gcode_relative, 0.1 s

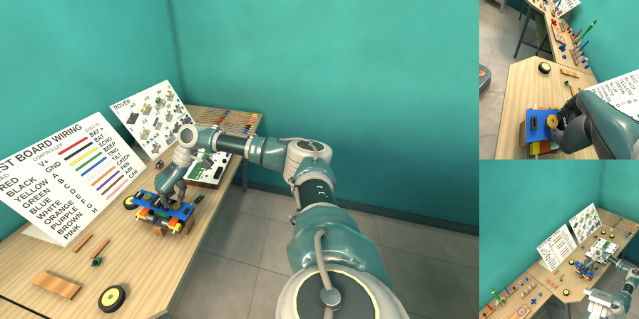R 537 -313 877, 0 -1 -100, 25 97 -1, 3, tips 18 35 122, 17 62 125, 7 45 62, -11 43 56, -22 42 51. Base. Head -53 37. Camera 106 -75 1382, 48 -64 -60, -80 -60 0

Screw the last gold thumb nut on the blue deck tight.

G91 G1 X-2.1 Y0.5 Z-0.9 A0.2 B0.1 C1.5 S0.0
M100 (thumb) -3.0 -11.9 5.5
M100 (index) -1.9 12.0 5.6
